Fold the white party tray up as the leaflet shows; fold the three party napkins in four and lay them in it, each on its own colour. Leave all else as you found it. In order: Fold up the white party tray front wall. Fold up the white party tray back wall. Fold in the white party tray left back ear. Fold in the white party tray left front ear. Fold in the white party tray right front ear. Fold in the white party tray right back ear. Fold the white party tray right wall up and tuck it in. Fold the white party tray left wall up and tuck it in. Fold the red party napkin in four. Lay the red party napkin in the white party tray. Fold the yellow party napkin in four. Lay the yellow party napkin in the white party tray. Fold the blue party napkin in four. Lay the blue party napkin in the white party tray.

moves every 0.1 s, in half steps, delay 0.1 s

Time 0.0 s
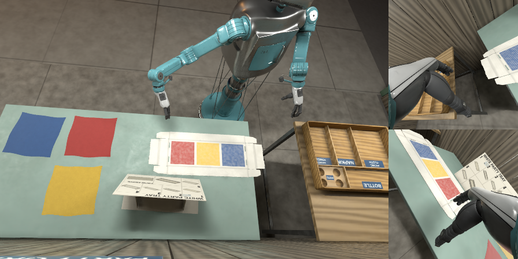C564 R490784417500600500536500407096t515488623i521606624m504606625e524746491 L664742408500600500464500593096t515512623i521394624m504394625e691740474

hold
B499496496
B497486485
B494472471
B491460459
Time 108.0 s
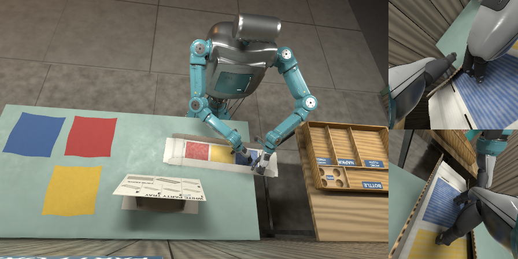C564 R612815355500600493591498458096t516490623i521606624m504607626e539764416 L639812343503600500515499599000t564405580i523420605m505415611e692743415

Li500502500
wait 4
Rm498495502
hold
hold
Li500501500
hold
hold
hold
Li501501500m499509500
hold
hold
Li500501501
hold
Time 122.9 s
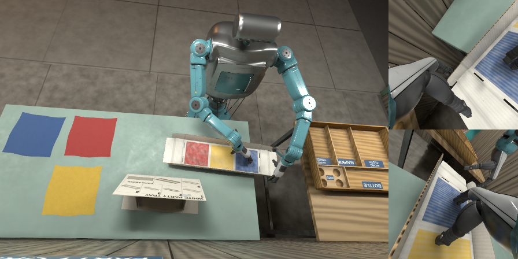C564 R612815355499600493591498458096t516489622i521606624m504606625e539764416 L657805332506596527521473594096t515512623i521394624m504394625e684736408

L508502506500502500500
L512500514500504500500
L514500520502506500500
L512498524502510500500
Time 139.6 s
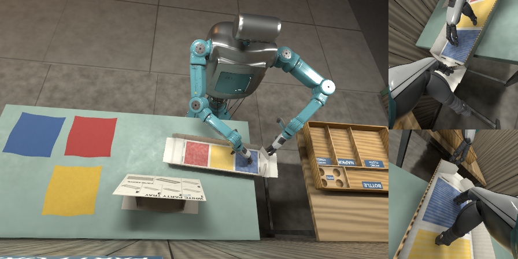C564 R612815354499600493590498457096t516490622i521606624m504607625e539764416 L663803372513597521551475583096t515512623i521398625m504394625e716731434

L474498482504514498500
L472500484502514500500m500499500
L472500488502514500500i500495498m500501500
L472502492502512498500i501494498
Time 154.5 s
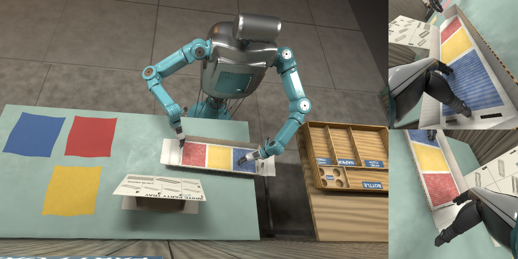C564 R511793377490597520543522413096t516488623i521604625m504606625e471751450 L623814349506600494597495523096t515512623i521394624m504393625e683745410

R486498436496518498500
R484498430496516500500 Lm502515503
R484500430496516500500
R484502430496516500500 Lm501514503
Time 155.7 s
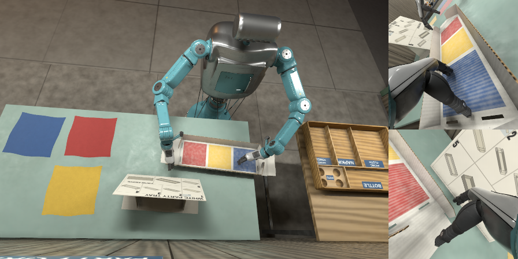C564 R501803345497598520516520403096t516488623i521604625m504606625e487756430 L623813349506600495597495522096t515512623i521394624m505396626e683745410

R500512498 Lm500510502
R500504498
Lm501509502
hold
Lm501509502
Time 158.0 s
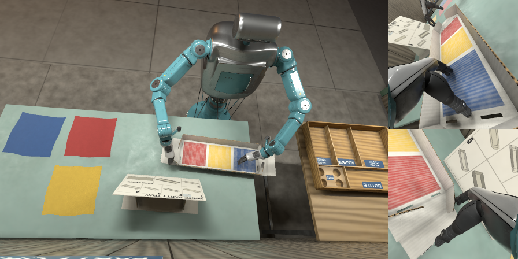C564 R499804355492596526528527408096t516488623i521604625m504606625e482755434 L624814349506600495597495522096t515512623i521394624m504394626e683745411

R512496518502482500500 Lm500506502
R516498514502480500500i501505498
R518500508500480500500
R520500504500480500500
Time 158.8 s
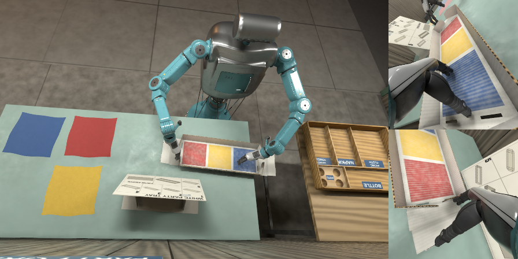C564 R506803361485596523552527419096t516488623i521605625m504606625e481756436 L624814350506600495597495522096t515512623i521394624m504394625e683745411

R524502488500478500500 Lm501505502
R524502484500476498500
R524504482500476498500i500502499
R520504480500478500500
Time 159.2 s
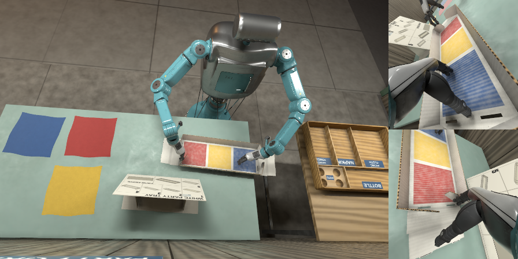C564 R510803359482596520564527429096t516488623i522605625m504605626e484756433 L624814350507600495597495522096t515512623i521394624m504394625e683745411

R516504482500484500500m500501500
R510502484500490500500i500503499
R506502492m500502499
hold
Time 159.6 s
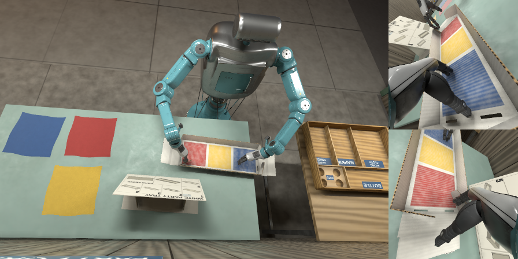C564 R514803356479596518573527437096t516488623i521603625m504606626e488755428 L624814350507600495597495522096t515512623i521394624m504394625e683745411

hold
hold
R488498504
R474490512500500498500
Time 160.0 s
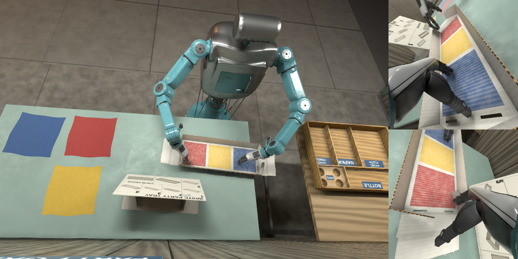C564 R514803355479596518573527437096t516488623i521605625m504607625e488755428 L624814350507600495597495522096t515512623i521394624m504394625e683745411

R460474514498500496500
R454462512496498494500
R450462510494498494500m500500501 Lm500505503
R450466510494498494500m500499501
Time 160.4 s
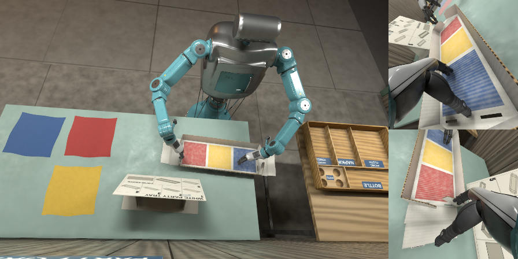C564 R505797359482597515574523437096t516488623i521605625m504607625e483753432 L624814350507600495597495522096t515512623i521394624m504394625e683745411

R448480516496498494500
R446494522496498494500m500499500
R444504532496498494500
R442506538496498494500 Lm500506502
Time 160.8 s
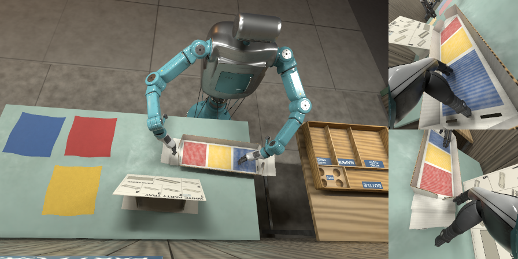C564 R494793363486598511576517437096t516488623i521605625m504606626e476751439 L624814350506600495597495522096t515512623i521394624m504393625e683745411

R442506544496498494500
R444504546496500494500
R446504546496500494500e464474558
R446506546496500494500
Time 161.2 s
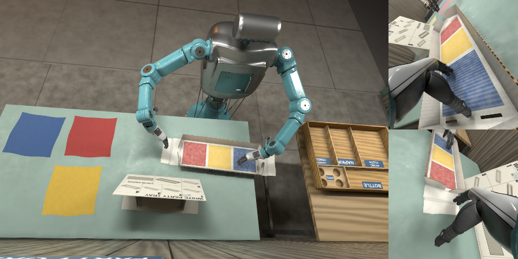C564 R483794373491599507577512438096t516488623i521605625m504606625e469748450 L624814350506600495597495522096t515512623i521394624m504394625e683745411

R448508546496500494500
R450512546496500494500
R450520542496498494500 Lm500505502
R448528540498500494500
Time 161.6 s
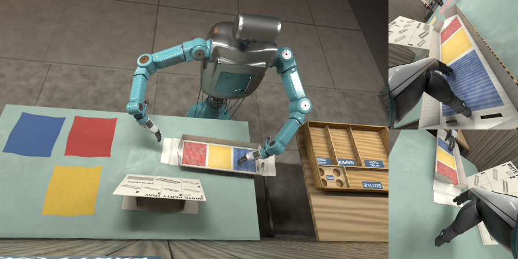C564 R472796383495600503578506437096t516488623i521605625m504606625e463742462 L624814350506600495597495522096t515512623i521394624m504394625e684745410

R450538540498500494500
R454542540496500496500
R462538532498500496500
R472528522 Lm501505503
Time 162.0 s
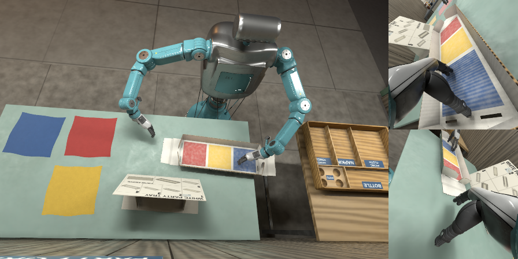C564 R462803391499600500578501438096t516488623i521605625m504606625e461740469 L624814350507600495597495522096t515512623i521394624m504394625e684745410

R486516510500500498500
R496506502
R500502498
hold
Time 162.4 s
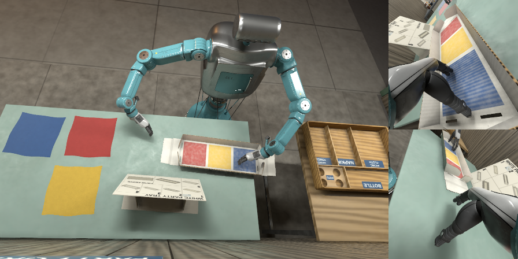C564 R460806394500600500578500438096t516488623i521605625m504606625e462741470 L624814350507600495597495522096t515512623i521394624m504393625e684745410

hold
Rt505503501i500504499m500501500
Rt533524502i501509496m500509499 Lm500505502
Rt556554489i503523487m500522494
Rt553580469i504529480m500536485
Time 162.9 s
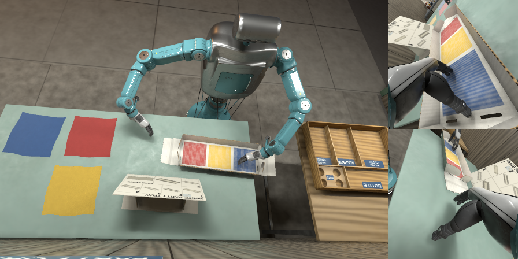C564 R459806394500600500578500438096t536499625i522611622m504612625e462741470 L624814350506600495597495522096t515512623i521394624m504394625e684745410

Rt516589453i504527479m500532483
Rt487567461m500523484
Ri502509491m500512490
Rt489512492m500506494
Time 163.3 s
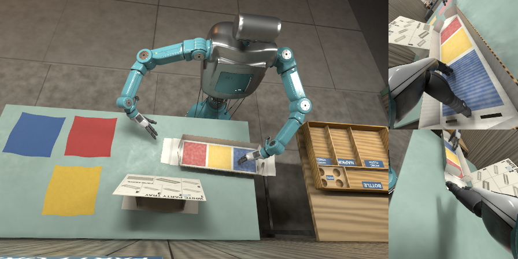C564 R459806394500600500578500438035t568595578i526641600m504649606e462741470 L624814350506600495597495522096t515512623i521394624m504394625e684745410

Rt491505498
R502504496m500502497 L508528506
R502512494498498498500t496502500i500500499m500503497 L508524506506500490500
R504520492494498496500 L508520504504502494500
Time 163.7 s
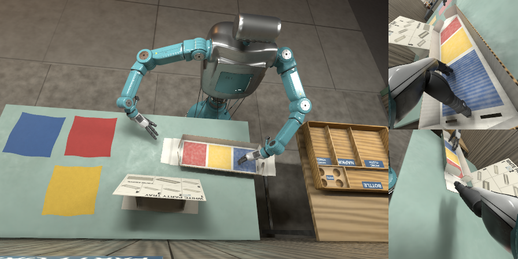C564 R460806394500600500578500438029t556604574i527644597m504652605e462741470 L624814350507600495597495522096t515512623i521394624m504393625e684745410

R506528490492498496500 L508514502504502496500
R506532488492498496500m500501498 L510510502504500498500
R506534488490498494500t501500500m500500499 L508506502502500498500m501506501
R506534488490498494500i500500501m500499500 L508502502502500500500m501507501
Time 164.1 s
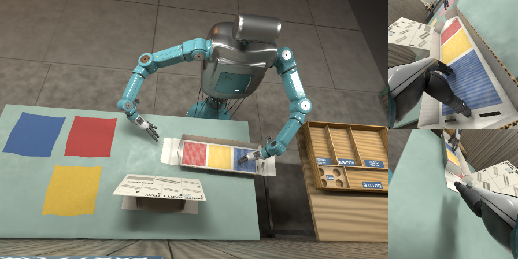C564 R461812391504600494579493439030t556604575i527644596m504654601e464747469 L625814350504600495598497522096t515512623i521394624m504392626e685745411

R508532488490496494500 L508502500500500502500
R508532488490496494500 L508502498500500504500
R508534490492498494500t499500500 L506504498498500506500m500501500
R508534490492498496500i500500499 L504506500498502506500m500499499
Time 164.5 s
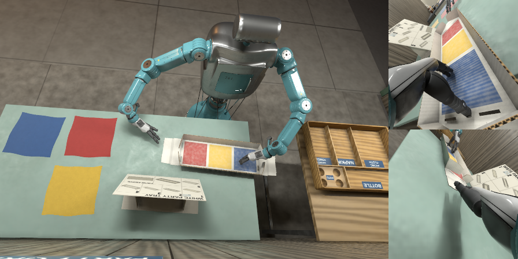C564 R463819389509599487580485442030t557604574i527644597m504653602e467754466 L626814350501600495598500522096t515512623i521394624m505398627e686746412

R508532490490498496500i500501499 L504508502498502506500m500496499
R508528490492498496500i500500499 L502508502500500506500m500496499
R506522492494498496500 L502508500500500506500m500496499
R504514494496498498500i500499501 L502510500
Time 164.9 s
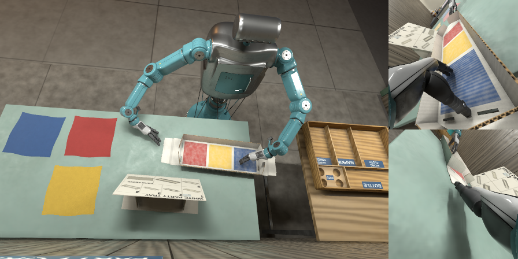C564 R464825386512597481580479444030t556604574i527644597m504653602e471759462 L626815350497600494598505521096t514513623i521394624m505395626e687748414

L502510500500500502500
Lt501498501
hold
Lm499500500
hold
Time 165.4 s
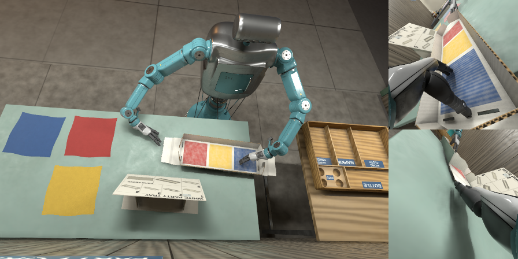C564 R465826386513597480580478445030t556604574i527643597m504653602e472760461 L626815350496600494598505521096t515513623i521394624m504393625e687748414

hold
R500500500 Lt501497501
Lm500501501
R498500500
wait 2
Lt501496501
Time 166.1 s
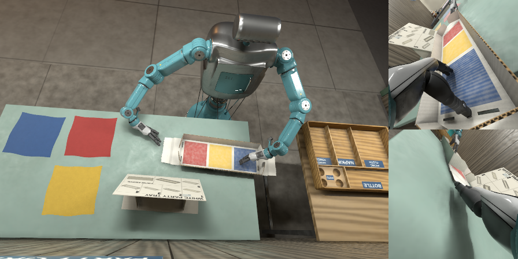C564 R464826386513597480580478445030t556604574i527643597m504653602e472760461 L626815350496600494598505521096t515513623i521394624m504393626e687748414

Lm500501500
R502502500 L502508502500500504500
R504502500
R504502498 L500508502500500506500t501495502
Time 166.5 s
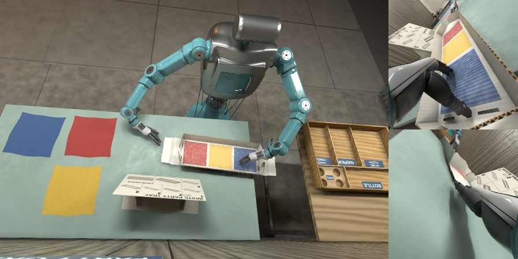C564 R465826386513597480580478445030t556604574i527643597m504653602e472760461 L627815350496600494598506521096t515513622i521394624m504393626e687748414

R504502498 L500508502
L502508502498500506500m500501500
R504502498
hold
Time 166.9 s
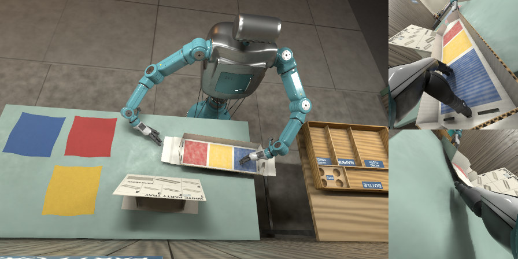C564 R465826386513597480580478445030t556604574i527643597m504653602e472760461 L627814350493600493597508521096t515513623i521394624m504394625e687749414

Lt501495501
hold
hold
Lm500501500
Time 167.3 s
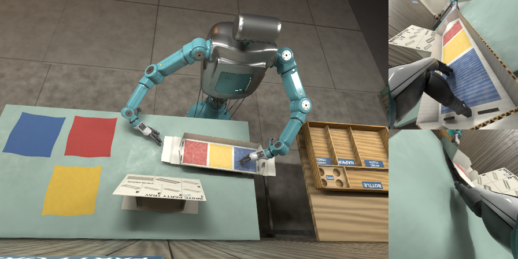C564 R466826386513597480580478445030t556604574i527643597m504653602e472760461 L627814350493599493597508521096t515513623i521394624m504394625e688749415

R502500500
R508500500
R514500498 Lm500501500
R522500498
R526498498 Lt500493502
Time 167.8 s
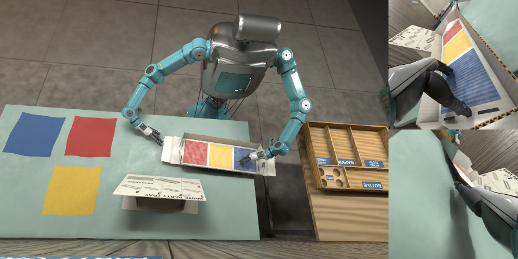C564 R467826386513597480580478445030t556604574i527643597m504653602e472761462 L627814350493599493597508521096t515513623i521394624m504394625e688749415

R524498498
R522498498
R522498498 Lt500494501
R518496496 Lt500495500
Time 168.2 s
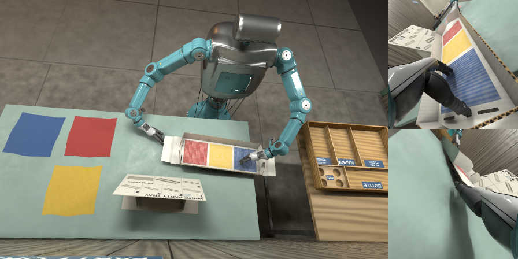C564 R472826385513597480580478445030t556604574i527643597m504653602e472761465 L627814350493600493597508521096t515512623i521394624m504393625e688749415

R514494496e494492506
R510494498
Rm500499502 Lt500495501
hold
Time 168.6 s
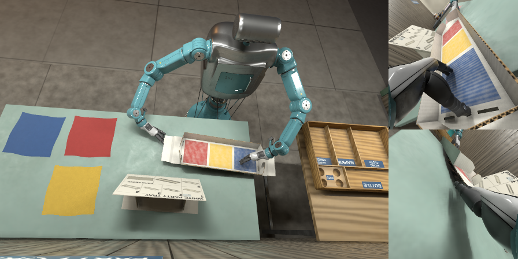C564 R475825385513597480580478445030t556604574i527643597m504653602e471760467 L627814350493599492597508521096t515511622i521394624m504393625e688749415

Rm501500500
Rm500501499 Lm500502501
hold
Lt501495501
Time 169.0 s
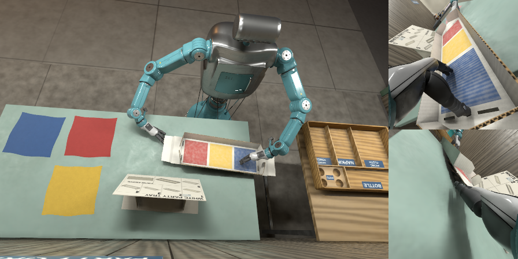C564 R475825385513597480580478445030t556604574i527643597m504653602e471760467 L627814350493599492597508521096t515511622i521394624m504393625e688749415

L498508502502500500500
L496504502502500498500
L494502502502500492500t501496501
L494502502504500488500
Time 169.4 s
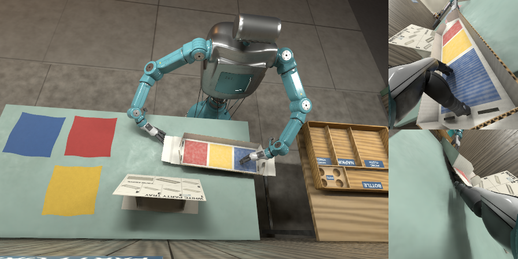C564 R475825385513597480580478445030t556604574i527643597m504654602e471760467 L627814350495600493597507521096t515509623i521394624m504394625e688749414

L494502502504500486500t500499501
Ri499501499 L494506502504500486500t500503500
L494512502504500486500t500504500
L494518502504500484500m501500500
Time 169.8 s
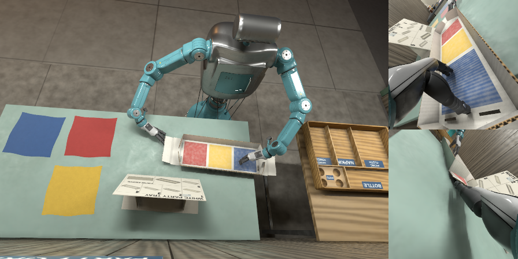C564 R475825385513597480581478445030t556604574i527643598m504654602e471760467 L626814350503600495598498522096t516509623i521394624m503395625e686746412

Ri500501498 L498524504504500484500t500502500m501498500
Ri500502498 L500530504504500486500t500501500
Ri500501498 Lm500496502
L504530506506502490500m500495502
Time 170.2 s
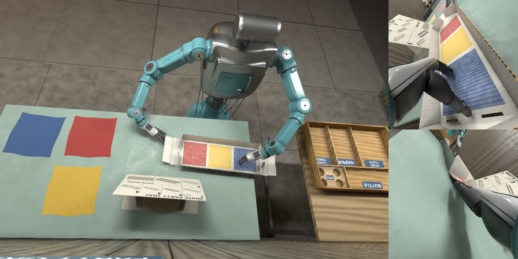C564 R475825385513597480580478445030t556604574i526644596m504653602e471760467 L625814349508600495597493522096t515512623i521394624m505398624e683745411

Ri501501498 Lm500494502
Ri501501498 Lm500493502
Ri501501499 Lm500492502
R500498498i501500500 Lm500491502
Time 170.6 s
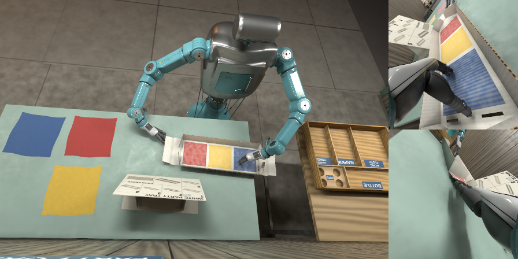C564 R475825385513597480580478445030t556604574i526643596m504653602e471760467 L625814349508600495597494522096t515512623i521394624m505398624e684745411

R502492498i501500500 Lm500490502
R506482498 Lm499490501
R510472496 Lm499489500
R512468494502498500500i501500500 Lm499489500
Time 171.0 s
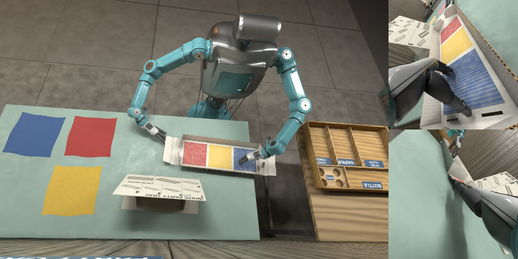C564 R476822385513597480580478445029t556604574i527643597m504653602e470759468 L625813349507600494597494522096t515512623i521394624m505397626e684745411

R512466494504498502500 Lm499488500
R514464496506498502500i500501499 Lm499488499
R516464496506498502500 Lm499487499
R520466494506496502500 Lm499486499
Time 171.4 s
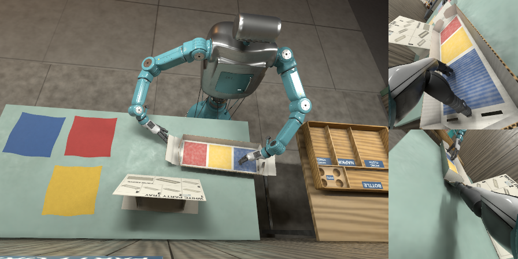C564 R479815385511598483582481445029t556604574i527641599m504653602e468755469 L625813349507600494597494522096t515512623i521394624m504396626e684745411

R522468494508496502500
R522470494508496500500i500503497 Lm499486498
R522472492508494500500 Lm498485498
R524474490508494502500i500503497
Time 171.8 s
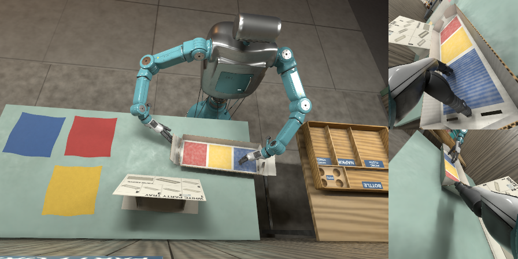C564 R483808385510599489583486446029t556604574i527642598m504653602e465750469 L625813349507600494597494522096t515512623i521394624m504396626e684745411

R526476488508494502500i500504496 Lm498485498
R528480488508494502500
R530484488506494502500i501503496 Lm498484497
R528488490504494502500i501503496
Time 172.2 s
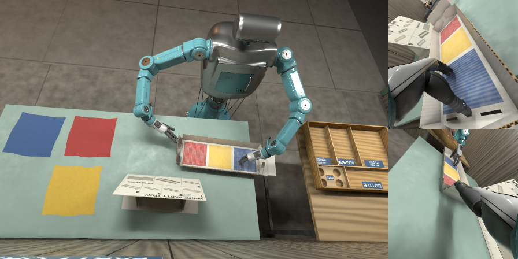C564 R489803384508600495586491449030t556604574i526645596m504653602e465749465 L626813349507600494597494522096t515512623i521394624m504395626e684745411

R522494490502494504500
R514498492
Lm501493500
Ri501500500 Lm501496501
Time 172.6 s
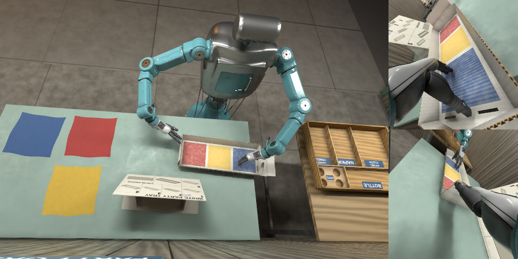C564 R493801382506600496587493452031t556604574i527647593m504653602e465749463 L625814349507600494597494522096t515512623i521394624m502385623e684745411

Lm501498501
Lm502500501
R500502498i501499500 Lm502501502
Li500501500m502503502
R502502496i501499501 Lm502504502
R504498494502498502500i501498501 Lm502505502
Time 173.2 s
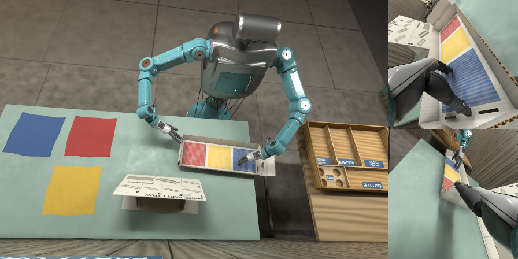C564 R493801382506600496587493452031t556604574i527646594m504653602e465749463 L625814349507600494597495522096t515512623i521394624m503386624e684746411

R510496490 Li499500500m502506503
R516494488500498504500i500498503 Lm503507503
R520494488498496504500 Lm503508503
R522496490498496504500 Lm503509503
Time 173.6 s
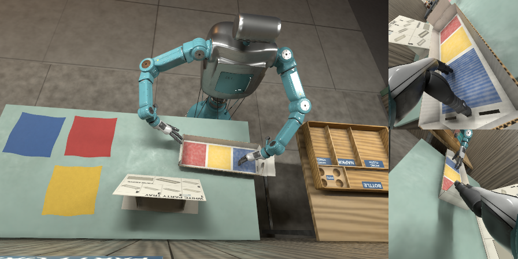C564 R495800381505600497588494453030t556604574i528644595m504653603e466749461 L625814349507600494597495522096t515512623i521394624m503388624e684746411

R522500492500496506500m501502498 Lm503510504
R522502492500494506500i499500500m501502497 Li501500500m503511504
R520504492500494506500 Lm503511504
R520508492502492508500m502503496 Lm503512504
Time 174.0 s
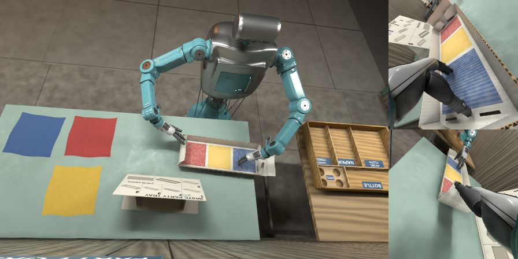C564 R499799380501600496590497456029t556604574i527643597m503652604e467750459 L624814349507600494597495522096t515512623i521395624m503389624e684745411

R518508490502492510500 Lm503513503
R516510490502492510500
R512510490502492510500m502502498 Lm503514503
R512512492502492512500
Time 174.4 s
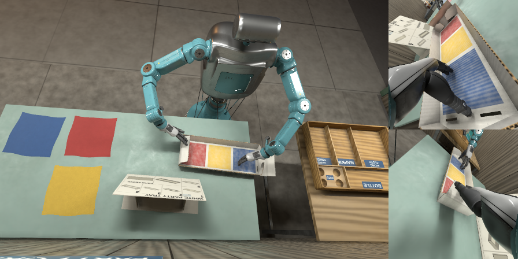C564 R502800378496600496592502460030t556604574i527643597m504653602e468751456 L624814349507600494597495522096t515512623i521395624m503390625e683745411

R510514494502494512500m502501499 Lm503514503
R508514496502496510500 Lm504515503
R504512498502496506500
Lm504516503
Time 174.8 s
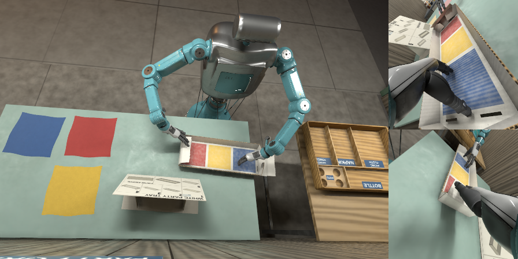C564 R503802377490599496593508463030t556604574i527643597m504655600e470753453 L624814349507600494597495523096t515512623i521395624m503391625e683745411

Rm502499501
Rm502499502 Lm503517503
Rm502498502
Rm502498503 Lm503518503
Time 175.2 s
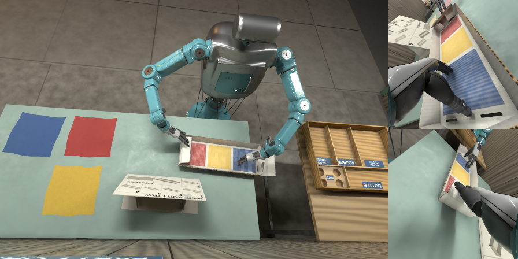C564 R503802377490599496593508464031t556604574i527643597m504655600e470753453 L624814349507600494597495523096t515512623i521395624m504391625e683745411

Rm502499501
Rm502498502
Rm502498502 Lm504519503
hold
Rm502497503
Lm503520504
hold
Rm502497504
R502506498504498508500 Lm503520503
